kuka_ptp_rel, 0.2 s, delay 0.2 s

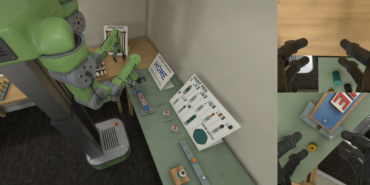R joints -46 5 31 60 139 120 -34, 394 126 90, 0 -1 -100, -78 -63 1, 67, tips 19 -45 147, 18 38 147, -18 36 147, -18 -39 147. L joints 45 -14 44 74 133 130 -93, 349 467 116, 0 0 -100, 100 -1 0, 54, tips 18 35 147, 18 -35 147, -18 -35 146, -18 36 147. Torso joints 786. Base. Camera 177 -598 920, 20 59 -78, 94 -34 -1

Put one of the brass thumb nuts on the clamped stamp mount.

R: PTP_REL {A1 -1.65, A2 5.44, A3 -4.59, A4 -5.43, A5 3.15, A6 -6.36, A7 -2.07}
R: GRIP(35.2)
R: SET_thumb({thumb_x 0.0, thumb_y 8.5, thumb_z -1.0})
R: SET_index({index_x 0.0, index_y -2.9, index_z -0.5})
R: SET_middle({middle_x 0.0, middle_y -0.5, middle_z -0.9})
R: SET_ring({ring_x 0.0, ring_y 3.7, ring_z -0.5})
L: PTP_REL {A1 -0.06, A2 -0.21, A3 0.12, A4 0.19, A5 -0.08, A6 0.09, A7 0.00}
L: GRIP(54.4)
